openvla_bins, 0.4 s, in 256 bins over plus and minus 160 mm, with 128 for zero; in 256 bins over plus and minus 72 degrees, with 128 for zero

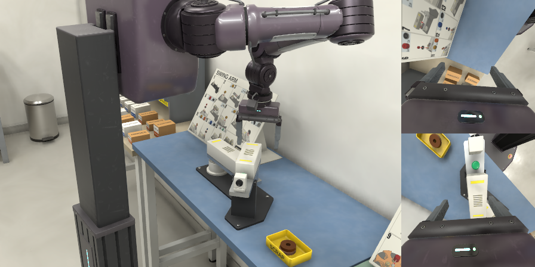R 167 25 1282, 1 91 41, -96 -10 25, 97. L -93 -155 1765, 0 92 40, -65 30 -69, 110. Base. Camera 772, -1 -92 -40

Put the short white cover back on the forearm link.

172 144 72 128 128 128 255 128 128 127 128 128 128 255 128 128 128
